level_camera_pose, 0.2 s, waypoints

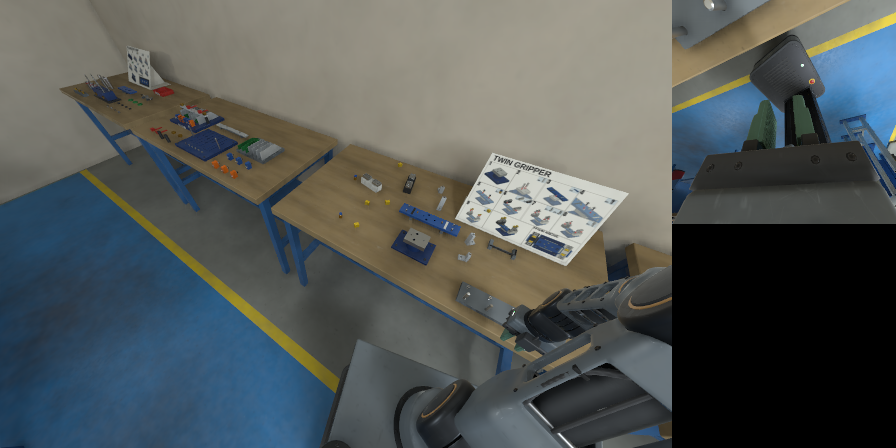R 463 636 157, 0 100 0, 69 0 -72, 24. Base. Head 20 49. Camera 759, 0 76 66, 100 0 0
R616659289500600500569500428024 B500500500 E500500

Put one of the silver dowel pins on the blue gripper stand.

B494500552
